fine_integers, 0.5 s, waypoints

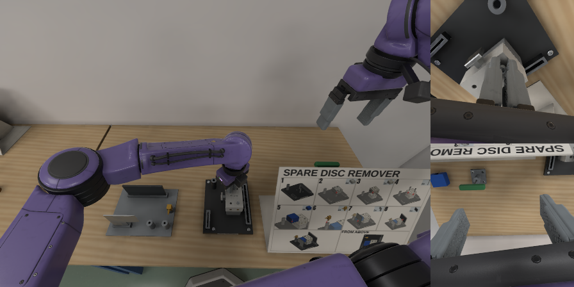R 353 -383 383, 0 0 -100, 10 99 0, 94. L 393 -140 97, 0 0 -100, 43 -91 0, 9. Base. Camera 126 -19 660, 63 -16 -76, -24 -97 0
35317,-38254,38284,1634,31334,2,9400,39253,-14023,9723,-30623,-6834,-58,879,0,0,0

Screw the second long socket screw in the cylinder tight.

35304,-38297,38272,1630,31335,8,9400,39269,-14037,9807,-29200,11570,0,713,1,-1,-2
